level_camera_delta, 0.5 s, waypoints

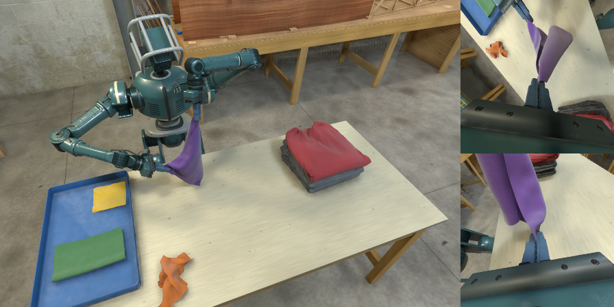R -291 950 865, 80 54 24, 31 -4 -95, 2. L -137 709 939, 1 94 -33, 47 29 84, 2. Base. Camera 1938, 0 70 71, 100 0 0

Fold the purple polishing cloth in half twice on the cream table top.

R470478501489502525498 L522530514504469501498
